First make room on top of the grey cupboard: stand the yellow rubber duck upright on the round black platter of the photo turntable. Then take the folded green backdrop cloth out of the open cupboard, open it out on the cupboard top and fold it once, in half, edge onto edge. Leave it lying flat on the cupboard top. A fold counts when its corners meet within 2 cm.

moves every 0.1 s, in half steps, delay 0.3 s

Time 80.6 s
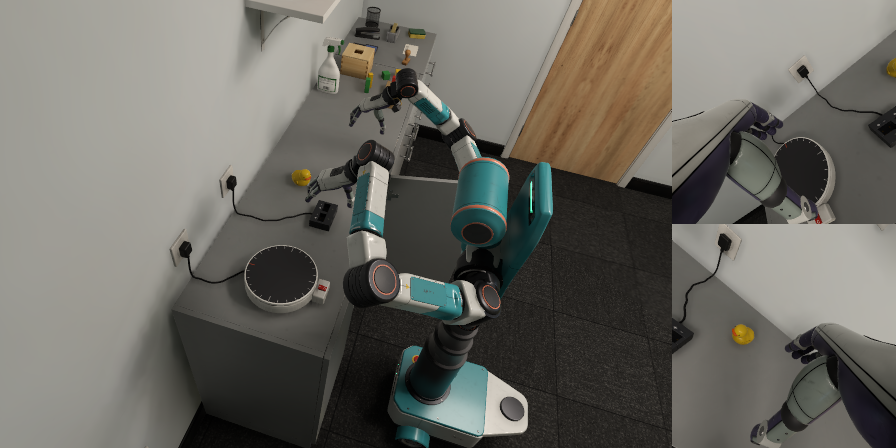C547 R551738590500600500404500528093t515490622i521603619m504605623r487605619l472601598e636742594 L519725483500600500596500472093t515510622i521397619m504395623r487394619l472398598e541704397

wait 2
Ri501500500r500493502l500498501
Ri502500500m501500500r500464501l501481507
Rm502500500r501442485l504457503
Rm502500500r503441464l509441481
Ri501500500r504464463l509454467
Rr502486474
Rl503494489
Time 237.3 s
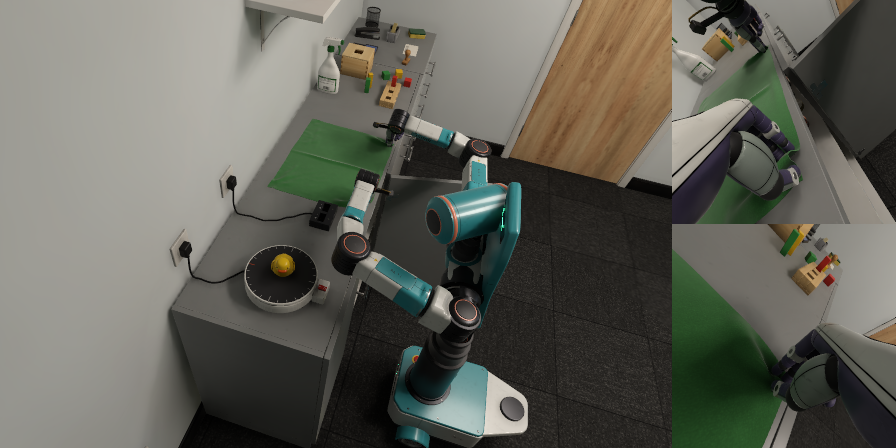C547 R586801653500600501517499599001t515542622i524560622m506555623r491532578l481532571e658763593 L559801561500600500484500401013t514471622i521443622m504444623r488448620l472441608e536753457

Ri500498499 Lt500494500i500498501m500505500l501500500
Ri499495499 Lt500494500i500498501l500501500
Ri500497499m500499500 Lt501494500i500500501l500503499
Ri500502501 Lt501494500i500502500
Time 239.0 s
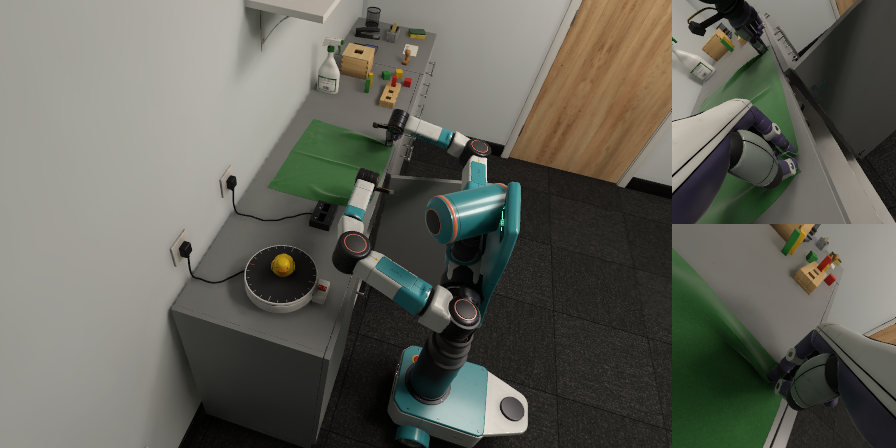C547 R586800652500600500517500599000t514545621i525551620m505553622r492530575l483531566e657763594 L559800562500600500484500401000t515462623i522448620m503450624r488452620l473451606e536753458

R490440505503496508500r500499496 L490438503502496507500e511458500
R483432504504494512500r500499496 L486430503504494512500e511454498
R478428507505492515500r500500496l501501498 L481428505507492516500e515448495
R478424507508490518500r500500496 L477426504508490518500i498524488e521430489
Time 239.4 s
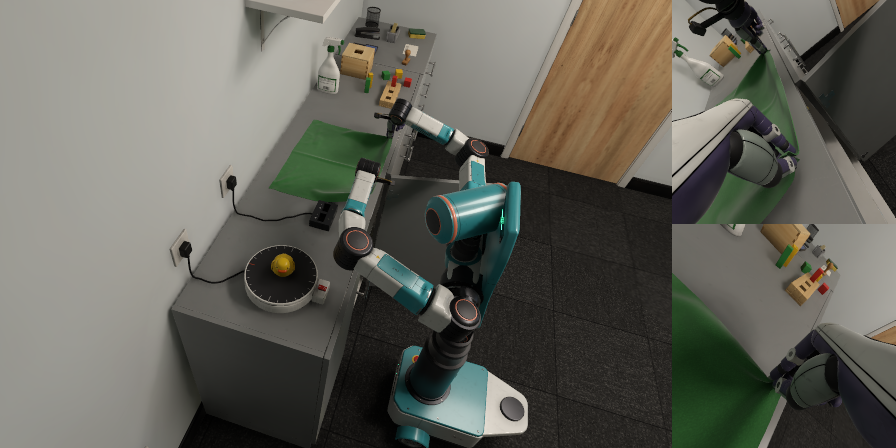C547 R585788652499600500515500599000t514545621i524551620m506554622r492529570l484530561e655763594 L557789562499600501484500401000t514460623i521447620m503452623r488452620l473450606e538747458

R478426507507490520500l500501499 L477426504507490520500e526430493
R477426508507490520500r500500497 L476424506505490519500e528444500
R477428508508490518500t508539473 L478430507506490517500e524456499
R483442506508492514500 L483444504507492516500t508457471
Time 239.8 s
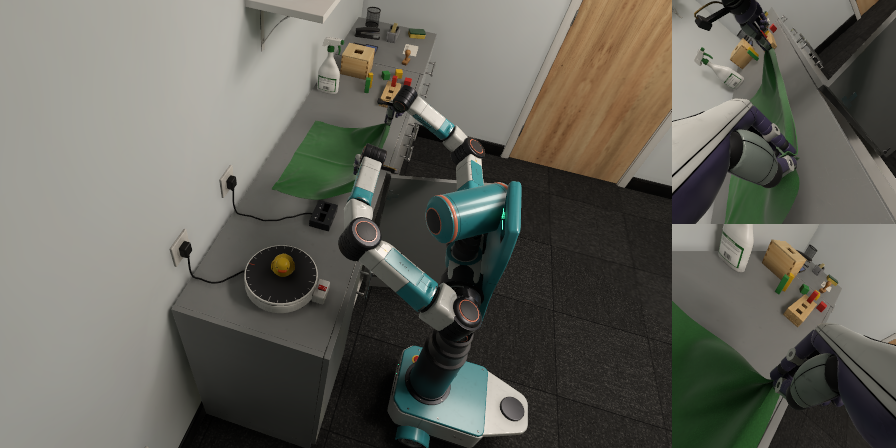C547 R580772654488599504509497600000t514545621i524551620m506554623r492529566l484531557e651763595 L553773563488599505490503401000t514459622i521447621m504451623r488452620l473451606e541735457

R486460503505496510500 L487458501504496512500
R493480502502498505500t508539472m498478486 L493478502502498505500
hold
hold
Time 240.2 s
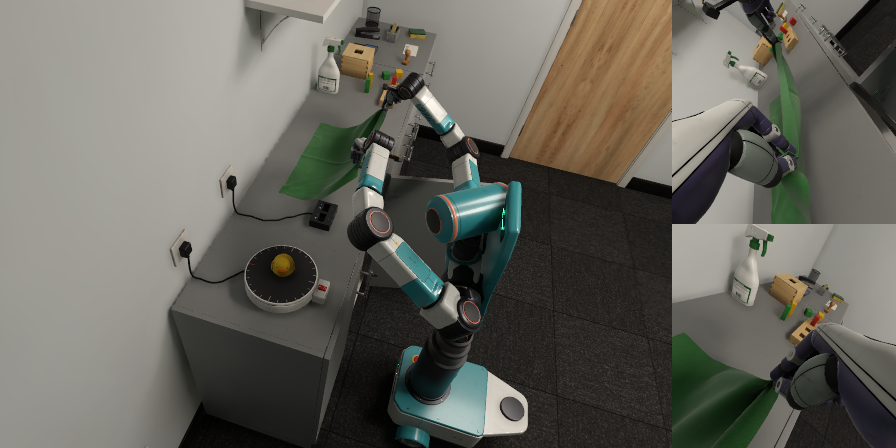C547 R575757656475596507503493600000t514545621i524551620m506554623r492529564l483531557e646762595 L548758565474596508496507400000t515459622i521447620m504452623r488452620l473451606e546724456

Lt508458470
hold
hold
hold
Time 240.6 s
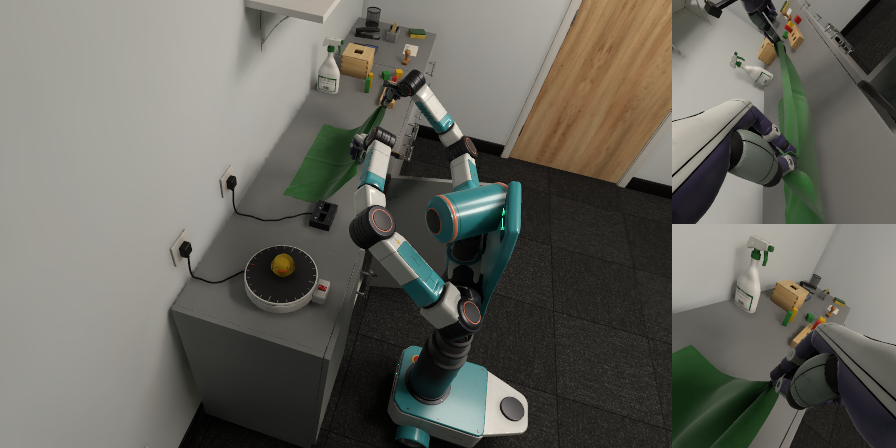C547 R574755656472596508502492600000t514545621i524551620m506554623r492529564l483531557e644762596 L547755565472596509497508400000t515459623i521447621m504451623r488452620l473451606e547723457

hold
hold
hold
hold
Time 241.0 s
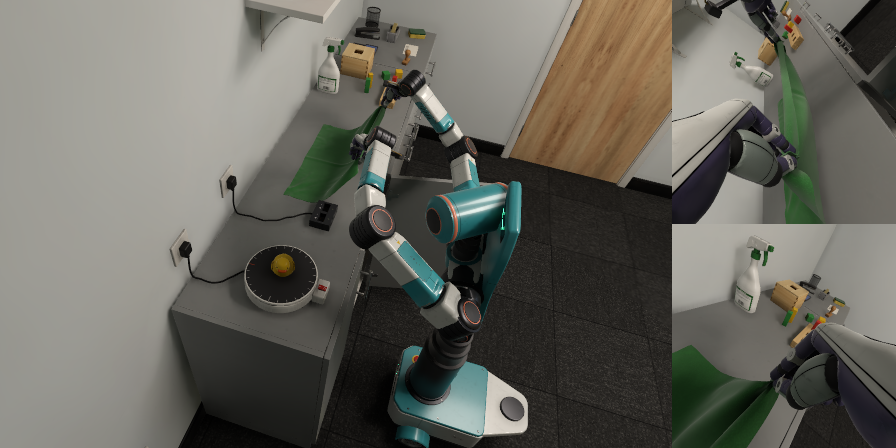C547 R574755656472596508502492600000t514545621i524551620m506554623r492529564l483531557e644762596 L547755565472596509497508400000t515459622i521447621m504451623r488452620l473451606e547723457

hold
hold
hold
hold
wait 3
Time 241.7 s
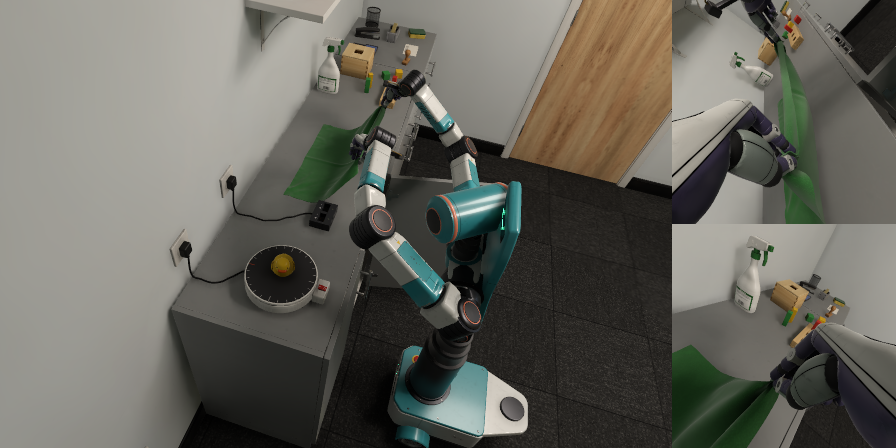C547 R574755656472596508502492600000t514545621i524551620m506554623r492529564l483531557e644762596 L547755565472596509497508400000t515459622i522447621m504451623r488452620l473451606e547723457

hold
hold
hold
hold
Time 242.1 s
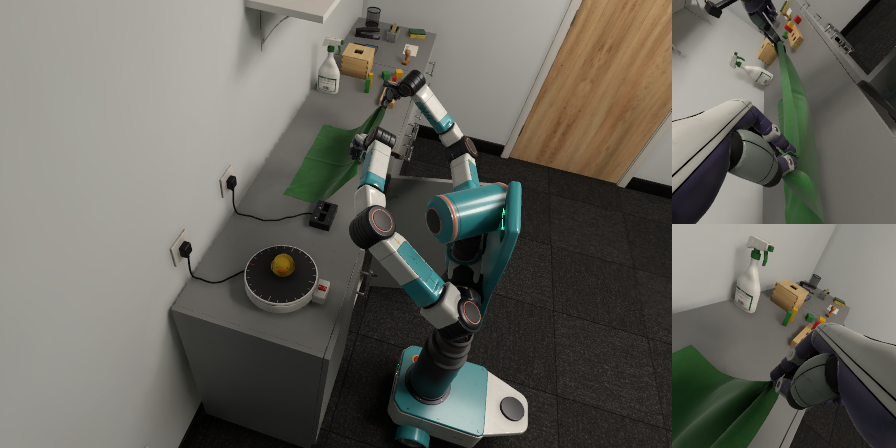C547 R574755656472596508502492600000t514545621i524551620m506554623r492529564l483531557e644762596 L547755565472596509497508400000t515459622i522447621m504451623r488452620l473451606e547723457

hold
hold
hold
hold
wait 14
